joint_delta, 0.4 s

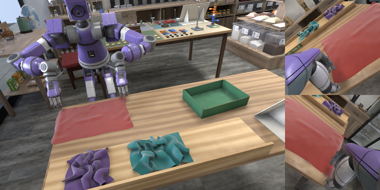R joints 86 59 -67 120 45 -75 60, 497 -204 52, -9 0 -100, 100 0 -9, 39, tips 15 20 125, 21 74 125, 4 74 125, -12 75 122. L joints 91 54 -74 119 43 -76 66, 504 172 47, -8 0 -100, -100 0 8, 39, tips 15 -20 125, 21 -74 126, 4 -74 125, -12 -75 122. Torso joints 382. Base. Camera 1447 140 658, -81 14 -57, 22 97 -7

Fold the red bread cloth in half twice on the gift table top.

R477501493485478526500501t500500499i500501500m500500500r500500500 L487505475504475520518499t500500500i500500500m500500500r500500500 T499 B500500500
